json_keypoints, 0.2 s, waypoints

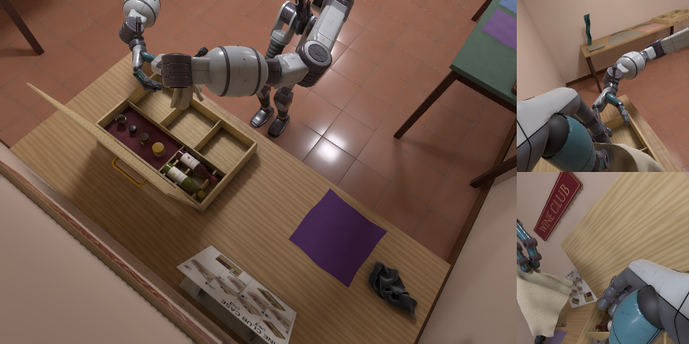R 745 -157 1090, -15 95 -26, 99 15 0, 49, tips 21 23 153, 30 93 154, 6 93 155. L 801 -3 1254, -26 1 -97, 2 100 1, 0, tips 21 -50 151, 30 -69 153, 6 -68 153. Base. Camera 1279 596 2197, -37 -18 -91, -59 81 8
{"right": {"points": [762.6, -271.9, 1121.1, 710.3, -162.8, 1090.3, 778.9, -152.0, 1090.2], "thumb": [21.1, 23.3, 153.1], "index": [29.7, 93.2, 154.4], "middle": [5.7, 92.9, 154.7]}, "left": {"points": [831.9, -4.7, 1370.2, 800.8, 6.6, 1254.4, 800.4, -13.4, 1254.3], "thumb": [21.0, -50.0, 151.2], "index": [29.8, -68.6, 153.2], "middle": [5.8, -68.3, 152.8]}, "base": [0.0, 0.0, 0.000]}

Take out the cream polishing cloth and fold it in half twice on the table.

{"right": {"points": [762.1, -272.0, 1121.0, 710.0, -162.8, 1090.2, 778.2, -152.2, 1090.1], "thumb": [21.3, 23.3, 153.1]}, "left": {"points": [831.5, -4.7, 1370.5, 800.5, 6.6, 1254.7, 800.0, -13.4, 1254.5], "thumb": [22.9, -55.8, 149.1], "index": [29.5, -64.1, 151.6], "middle": [5.9, -67.6, 152.5]}, "base": [9.6, 32.7, 0.000]}
